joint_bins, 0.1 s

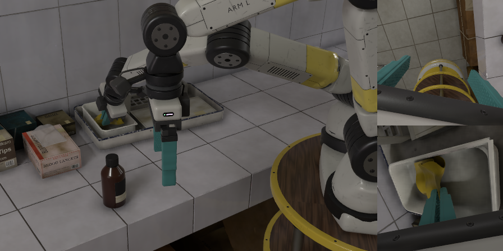R joints -31 69 -53 75 16 30 140, 816 -233 46, 37 -45 -81, -51 63 -59, 4. L joints 6 9 -14 100 -7 69 2, 500 344 292, 0 0 -100, 35 -94 0, 110. Camera 313 1186 841, 14 -87 -48, -98 -17 2

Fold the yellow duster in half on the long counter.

126 123 126 128 127 132 126 13 128 128 128 128 128 128 128 255
